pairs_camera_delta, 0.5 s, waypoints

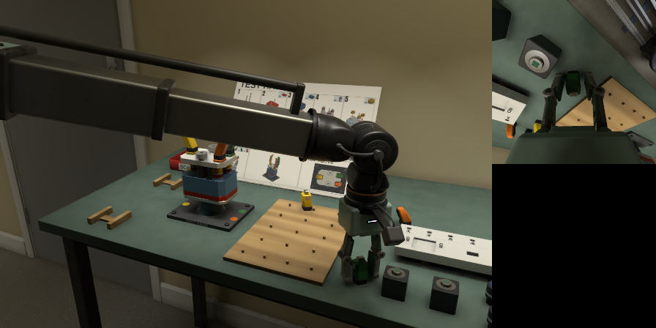R 201 187 729, 3 94 34, -97 10 -20, 37. Base. Camera 456, -2 -94 -35

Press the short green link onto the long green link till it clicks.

position x=+0 y=+0 z=+0 grip=-37 | base forward=+0 left=+0 turn_left=+0.0
